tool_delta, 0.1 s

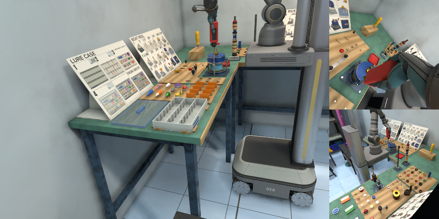R 244 168 1322, 3 100 0, 39 -1 92, 35, tips 2 14 103, 17 60 105, 4 64 106. Base. Camera 1223, -5 42 91, 99 11 0

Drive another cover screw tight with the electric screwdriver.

R499500502501500501485t513537487i500476491m499483495 B500500500
